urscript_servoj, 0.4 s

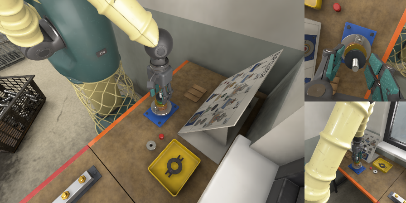R joints 146 3 33 117 -32 -39 -39, 601 20 131, 0 0 -100, -100 -3 0, 56. Torso joints 611. Base. Camera 874 -261 588, -47 40 -79, 71 70 -7
servoj([2.5521, 0.0517, 0.5696, 2.0397, -0.5588, -0.6869, -0.6859])
rq_move(128)
set_torso([0.611])
set_base([0.000, 0.000, 0.0000])

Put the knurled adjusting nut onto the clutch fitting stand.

servoj([2.5884, 0.0794, 0.5884, 2.0312, -0.5399, -0.7434, -0.7024])
set_base([0.000, 0.000, -0.0001])
